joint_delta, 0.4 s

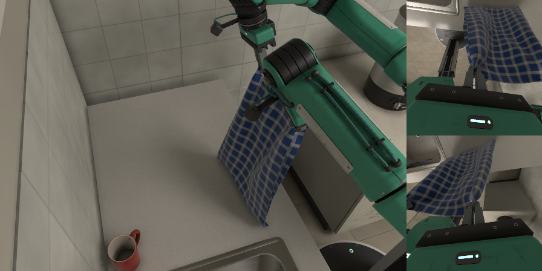R joints 129 72 -108 97 124 -115 32, 461 -448 447, -26 22 -94, -2 -98 -22, 4. L joints 105 -14 -78 59 122 -103 78, 472 -236 444, -38 -10 -92, -4 -99 13, 6. Torso joints 792. Camera 835 175 973, -21 -63 -75, -95 31 1

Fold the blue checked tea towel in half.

R731421216451626497447496 L533488507445589461493498
